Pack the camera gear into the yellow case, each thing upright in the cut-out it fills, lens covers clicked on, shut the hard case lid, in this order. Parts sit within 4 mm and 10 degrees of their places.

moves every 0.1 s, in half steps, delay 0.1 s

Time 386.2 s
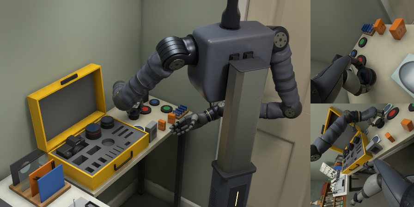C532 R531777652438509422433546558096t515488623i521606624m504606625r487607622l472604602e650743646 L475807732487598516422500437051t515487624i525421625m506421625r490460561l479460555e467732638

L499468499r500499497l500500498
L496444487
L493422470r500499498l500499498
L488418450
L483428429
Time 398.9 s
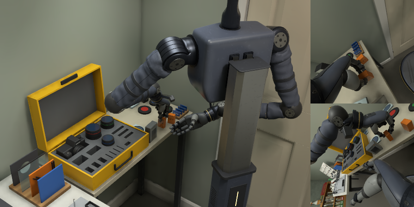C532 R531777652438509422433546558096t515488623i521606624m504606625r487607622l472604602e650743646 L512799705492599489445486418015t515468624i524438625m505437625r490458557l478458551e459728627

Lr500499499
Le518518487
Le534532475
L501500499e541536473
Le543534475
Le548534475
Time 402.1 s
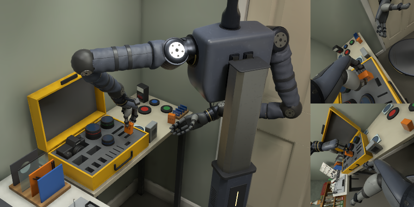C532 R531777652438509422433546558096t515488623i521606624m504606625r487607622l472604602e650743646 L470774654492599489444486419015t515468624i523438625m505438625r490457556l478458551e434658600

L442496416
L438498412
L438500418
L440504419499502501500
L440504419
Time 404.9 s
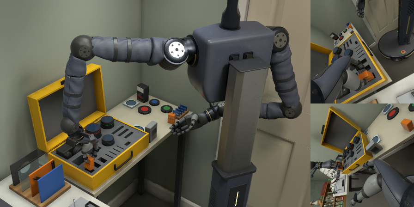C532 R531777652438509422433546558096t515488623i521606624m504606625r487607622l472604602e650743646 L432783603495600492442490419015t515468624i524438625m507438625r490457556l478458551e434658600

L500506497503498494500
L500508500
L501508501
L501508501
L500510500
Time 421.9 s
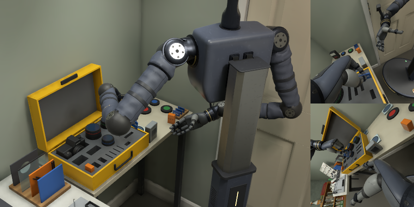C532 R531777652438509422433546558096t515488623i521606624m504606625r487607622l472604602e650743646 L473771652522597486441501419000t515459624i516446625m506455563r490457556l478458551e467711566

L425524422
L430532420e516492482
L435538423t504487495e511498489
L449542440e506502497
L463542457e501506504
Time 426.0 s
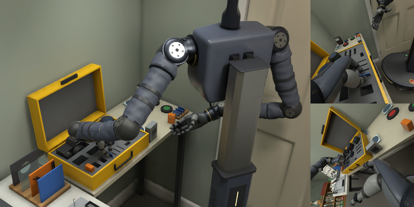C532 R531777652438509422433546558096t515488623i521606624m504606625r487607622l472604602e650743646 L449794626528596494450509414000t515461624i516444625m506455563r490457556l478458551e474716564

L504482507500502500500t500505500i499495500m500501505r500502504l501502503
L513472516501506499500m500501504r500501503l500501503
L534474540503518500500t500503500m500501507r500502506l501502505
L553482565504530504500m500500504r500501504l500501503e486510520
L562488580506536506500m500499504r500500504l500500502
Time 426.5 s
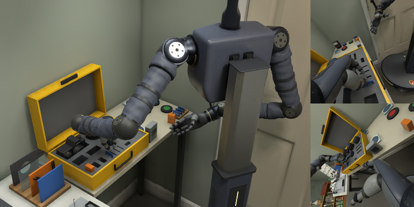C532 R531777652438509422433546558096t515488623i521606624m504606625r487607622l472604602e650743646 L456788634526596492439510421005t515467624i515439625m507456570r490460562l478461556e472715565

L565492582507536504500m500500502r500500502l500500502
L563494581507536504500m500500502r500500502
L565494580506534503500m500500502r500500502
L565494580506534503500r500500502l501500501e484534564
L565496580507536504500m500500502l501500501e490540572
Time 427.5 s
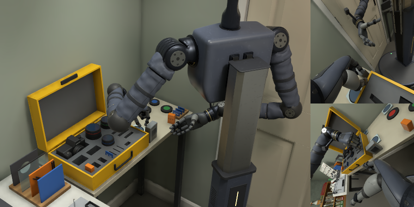C532 R531777652438509422433546558096t515488623i521606624m504606625r487607622l472604602e650743646 L490787678511599491403509477005t515468624i515439625m507456574r490459566l479461559e465732603

L566500581506534503500
L566502581506534503500
L565502580507536504500
L565502580507536504500
L565504580507534504500
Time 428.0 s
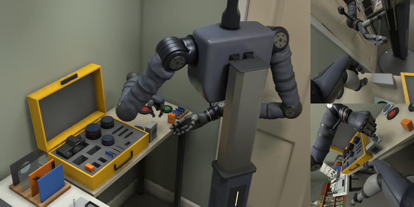C532 R531777652438509422433546558096t515488623i521606624m504606625r487607622l472604602e650743646 L508787699505600493401505511005t515468624i515439625m507456574r490459566l479461559e473737632

L565506580507534504500
L563508578507534504500
L555508567506530503500
L542508551504524501500
L528510534504516501500
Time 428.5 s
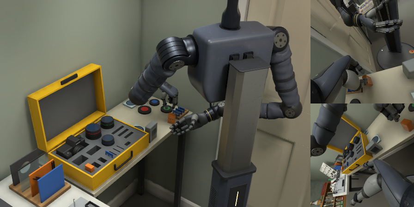C532 R532777652438509422433546558096t515488623i521606624m504606625r487607622l472604602e650743646 L523790718500600497408501539005t515468624i515439625m507456574r490459566l479461559e485733657

L517510520504510501500e510486530
L508506509
hold
L500500500
hold
L500502500t500505501i500495500
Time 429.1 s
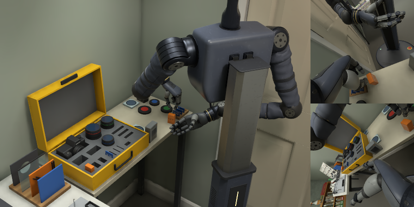C532 R531777652438509422433546558096t515488623i521606624m504606625r487607622l472604602e650743646 L525791721500600499410500543005t515468624i515439625m507456574r490459566l479461559e486731661

L500510500t500514501i500487500
L500518500500498500500t500518500i500482500
L500522500
L501524499
L501522499
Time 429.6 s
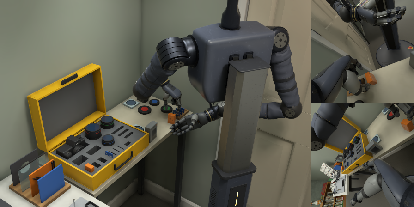C532 R531777652438509422433546558096t515488623i521606624m504606625r487607622l472604602e650743646 L525796721500600499409500542033t515486624i515420625m507456574r490459566l479461559e488732661

L501524499501498499500
L500530500
L500536500
L500526500
L500514500
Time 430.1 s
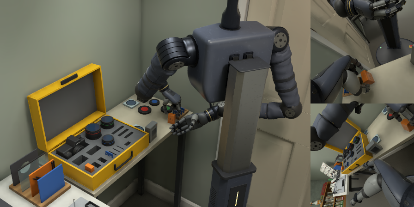C532 R531777652438509422433546558096t515488623i521606624m504606625r487607622l472604602e650743646 L525803721500600499409501541034t515487624i515420625m507456574r490459566l479461559e490732662

hold
hold
hold
Lt500491500i500508500
Lt500487500i500512500
Lt500488500i500512500
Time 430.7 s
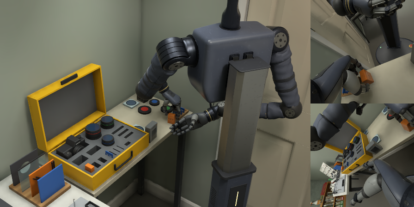C532 R531777652438509422433546558096t515488623i521606624m504606625r487607622l472604602e650743646 L525804721500600500409500541027t515482624i515424625m507456574r490459566l479461559e490732662

Li500512500
Lt501496499i501506499
Lt501484496i502517495m500500497r500500497l500500498
Lt503472491i504527490
Lt503469490i504528489m500500497r500500497l501500497
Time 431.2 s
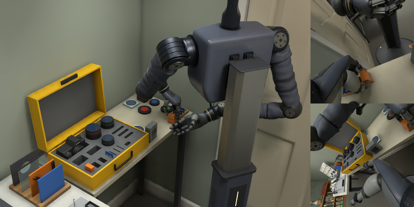C532 R531777652438509422433546558096t515488623i521606624m504606625r487607622l472604602e650743646 L525804721500600499409500541019t515478624i515431625m507456572r490459564l479461558e490732662

Lt503467489i505531488m500500497r500500497
Lm500500497l501499498
Lm500500497r500500497l500500498
Lm500500497l500500498
L499488499m500500497r500500497l500500498
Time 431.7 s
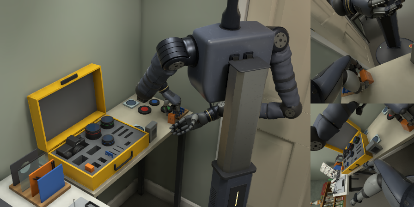C532 R531777652438509422433546558096t515488623i521606624m504606625r487607622l472604602e650743646 L525804721500600500409500541019t515477624i515431625m507456568r490460560l479460554e490732662

L499468499
L489444489m500500497r500499497l500499498
L475424472500502500500
L459420453
L447432440500502500500t502468489m500499499r499499499l500499499
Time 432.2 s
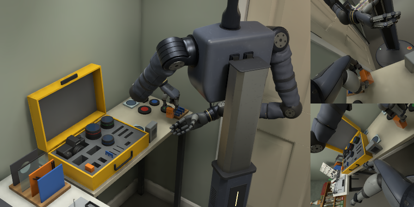C532 R532777652438509422433546558096t515488623i521606624m504606625r487607622l472604602e650743646 L520789715500600500409500542019t515477624i515431625m507456564r490459557l479459552e480732655

L435446432499504501500e441498435
L430460426497504500500
L428468425499504499500
L427474423499504499500
L425478422499504501500e438468426
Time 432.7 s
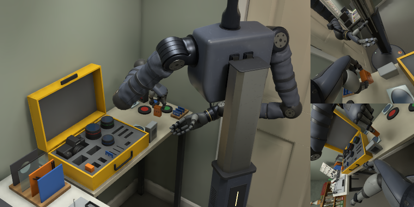C532 R531777652438509422433546558096t515488623i521606624m504606625r487607622l472604602e650743646 L502778696500600500411500545019t514477624i515431625m507455563r490458556l478458551e463730635

L427482420499504501500e433454426
L428486419499506499500
L428490419499506499500
L428490419
L431490416499504501500
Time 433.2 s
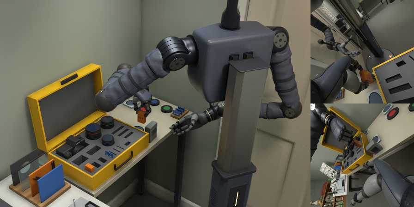C532 R531777652438509422433546558096t515488623i521606624m504606625r487607622l472604602e650743646 L482774674500600500413500549019t514477624i515431625m507455563r490458556l478458551e449717614

L431494413499506501500
L433496415499506499500
L434498413499504499500
L435498412500504500500
L437500411499506501500
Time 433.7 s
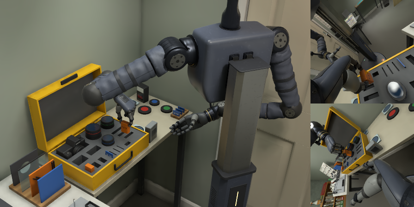C532 R531777652438509422433546558096t515488623i521606624m504606625r487607622l472604602e650743646 L466773653500600500415500552019t514477624i515431625m507455563r490458556l478458551e442701598

L438502409499506501500
L440504411500504500500
L441506409500504500500
L441512409500506500500
L441518409500506500500
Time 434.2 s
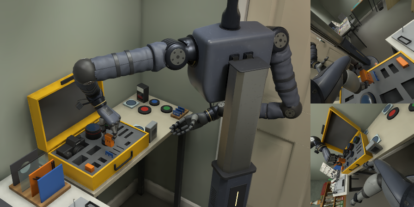C532 R531777652438509422433546558096t515488623i521606624m504606625r487607622l472604602e650743646 L449774629500600500417500556019t514477624i515431625m507455563r490458556l478458551e436674591

L448522419499504501500
L458524435497504500500
L473526456
L485524476
L493516490
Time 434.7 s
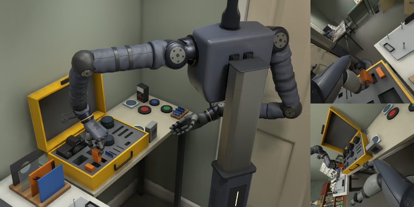C532 R531777652438509422433546558096t515488623i521606624m504606625r487607622l472604602e650743646 L438781611500600499419500559019t514477624i515431625m507455563r490458556l478458551e436667592

L499508499
L500504500501500501500
hold
hold
hold
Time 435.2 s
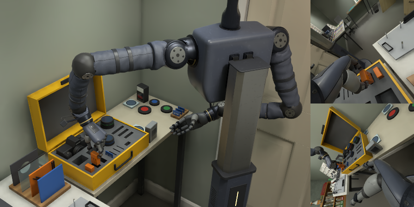C532 R531777652438509422433546558096t515488623i521606624m504606625r487607622l472604602e650743646 L437783611499600500419499559019t514477624i515431625m507455563r490458556l478458551e436668592

L503500500
L504502501499498501500
L504506501497496503500
L503508500
L501510499
L500510500
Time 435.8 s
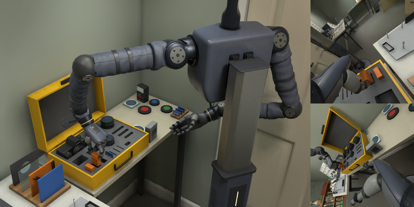C532 R531777652438509422433546558096t515488623i521606624m504606625r487607622l472604602e650743646 L438785611498600499418499558019t514477624i515431625m507455563r490458556l478458551e436670591

L500510500
L500512500
L501512501
L501510501
L500510500
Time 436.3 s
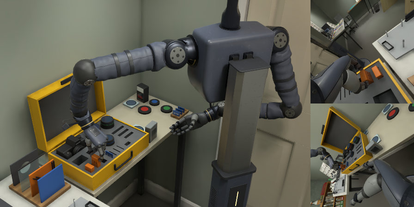C532 R531777652438509422433546558096t515488623i521606624m504606625r487607622l472604602e650743646 L438788611498600499418499558019t514477624i515431625m507455563r490458556l478458551e437675590

L500510500t504468489i505530489r500499500
L500510500
L500512500
L501512499
L500512497
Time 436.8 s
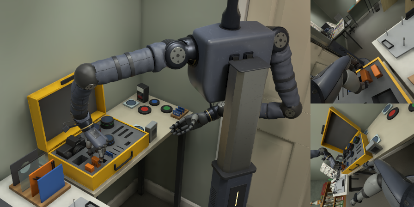C532 R532777652438509422433546558096t515488623i521606624m504606625r487607622l472604602e650743646 L438791611498600499418499557019t516477624i519431626m507455563r490457556l478458551e438678589

L500512497
L500514497
L500512497
L500508497
L500506497t504468489
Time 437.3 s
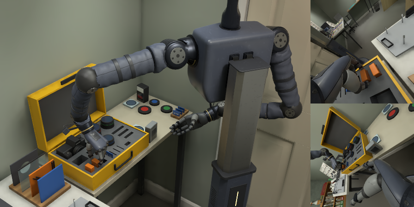C532 R531777652438509422433546558096t515488623i521606624m504606625r487607622l472604602e650743646 L438793611498600499418499557019t516477624i519431626m507455563r490457556l478458551e438681589

hold
hold
L501500499t503480495i500520494
L501498501t500497499i499503499
L500496500t499501500i500499500
Lt500502500i501498500
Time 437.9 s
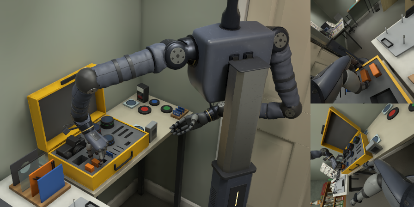C532 R531777652438509422433546558096t515488623i521606624m504606625r487607622l472604602e650743646 L438793611498600499418499558022t516479624i519429626m507455563r490457556l478458551e438681589

L501496501t500503500i501497500
L501494501t500506500i500494500m500501502r500501501l500501501
L500490500t500506500i498494500m500501505r500502504
L500486500t500504500i497496500m500502507r500501503l501502505
L500482500t500501500i497498500m499501507r500501507l501501504
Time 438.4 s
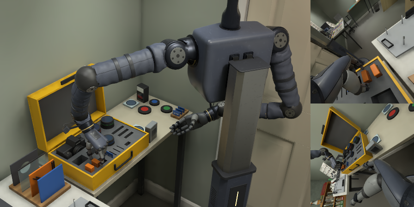C532 R531777652438509422433546558096t515488623i521606624m504606625r487607622l472604602e650743646 L438792611498600499418499558031t516485624i518423626m507456567r490459559l478459552e438680589

L503480500m499500506l501502504
L501486499t499499500i498500500l500500504
Lr500500502
L500500500r500500502l500500502
hold
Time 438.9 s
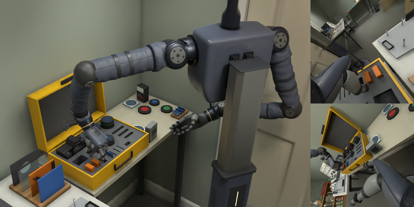C532 R531777652438509422433546558096t515488623i521606624m504606625r487607622l472604602e650743646 L438788611498600499418499558031t515485624i515422626m506456574r490460565l478461559e437675590

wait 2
Lt500501500i500499500m500500501
Lt500507501i501492501m500499512
Lt500516501i502483500m499489532
Lt500523499i506478499m499461547
Lt500520498i506485499m501441537
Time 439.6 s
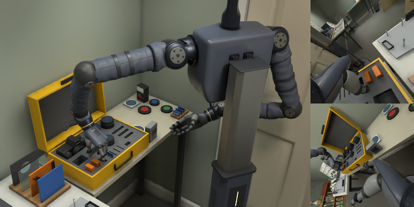C532 R531777652438509422433546558096t515488623i521606624m504606625r487607622l472604602e650743646 L438788611498600499418499558051t515496626i516409627m505452598r490460566l478461559e437675590

Li506490498m501457518
Lm501475502
Li502497499m500489499
hold
hold
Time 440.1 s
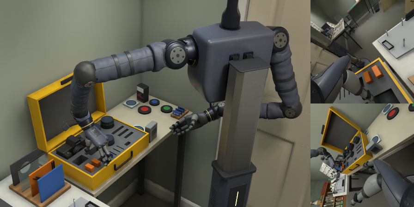C532 R531777652438509422433546558096t515488623i521606624m504606625r487607622l472604602e650743646 L438788611498600499418499558096t515512623i523395624m506395626r490460566l478461559e437675590

hold
hold
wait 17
L507484507t500488501i500509501m500507500
L517470520501500499500t500483501i500515501m500512500
L538468541503498497500t500485501i500513500m500512500
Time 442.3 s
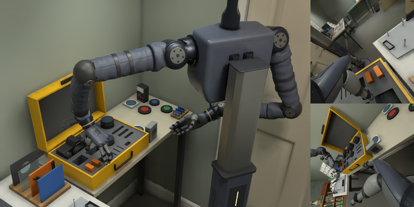C532 R531777652438509422433546558096t515488623i521606624m504606625r487607622l472604602e650743646 L440785613498600499418499558085t515502624i524404626m506400625r490460566l478461559e436672591

L558476561504498496500t500487500i500511500m500512500
L569486570504498496500t500487500i500512500m500512500
L573492568506498497500t500494500i500512500m500512500
L575496567507496496500t500495500i500505500m500511500
L577496567507496496500t500497500i500503500m501505500
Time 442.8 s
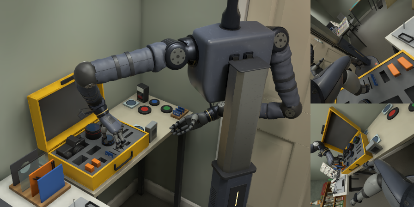C532 R531777652438509422433546558096t515488623i521606624m504606625r487607622l472604602e650743646 L458781631502600504417499556052t515487624i524421625m506419625r490460566l478461559e437679590

L579498565506498494500t500501500i500501500m501500500
L579498565506498494500t501494499i500505499m500502499r500500499
L577500564507498496500t500499500i500501500m500502500r501500500
L577500564506498497500t500494500i500502500m500504500r500500499
L577502564506498497500t500501500i500499500m500501500r500500501
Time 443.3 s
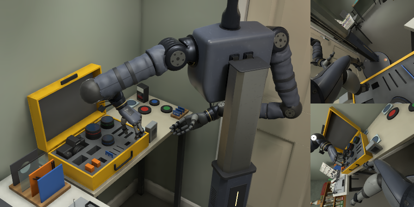C532 R531777652438509422433546558096t515488623i521606624m504606625r487607622l472604602e650743646 L479781648505599509416500554044t515482624i524424625m506423625r490460566l478461559e442698593

L577502567507498496500i500499500e531580531
L572502570506498494500m500499500
L565502577506496494500
L545506585507496496500
L525510591507498496500
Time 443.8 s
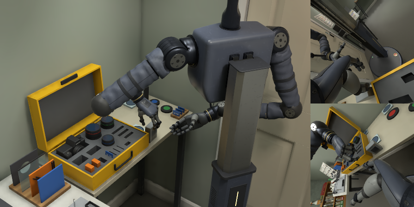C532 R531777652438509422433546558096t515488623i521606624m504606625r487607622l472604602e650743646 L496782666509599514415500552046t515483624i524423625m506423625r490460566l478461559e449715602

L508514579506498497500
L497516562504498499500
L494518537
L498518518501500499500
L503512506
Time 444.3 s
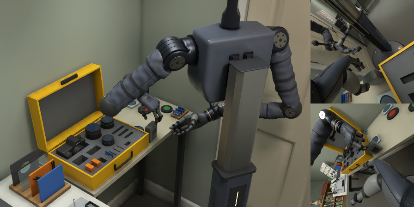C532 R531777652438509422433546558096t515488623i521606624m504606625r487607622l472604602e650743646 L497786683511598517414500551046t515483624i524423625m506423625r490460566l478461559e455725616

L501504501
hold
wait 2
L501508501500504500500
L503518503501506499500
L503524503
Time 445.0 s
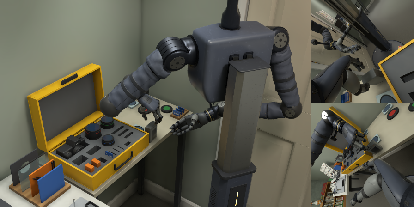C532 R531777652438509422433546558096t515488623i521606624m504606625r487607622l472604602e650743646 L497788683511598518415500552046t515483624i524423625m506423625r490460566l478461559e456725617

L500526500501502501500
L500528500
L500526500
L500520500
L500510500
